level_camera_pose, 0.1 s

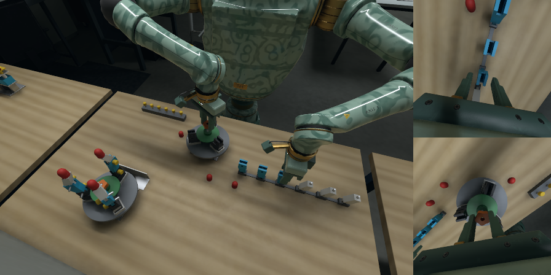R -5 482 439, -1 100 1, -64 -1 77, 28. L 235 541 279, 0 100 -1, 34 1 94, 41. Base. Camera 615, -1 79 62, 100 2 0
R499620360499600501436499577028 L559635320500600499534501594041 B500500500

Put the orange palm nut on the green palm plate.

R499621360499600500436499577000
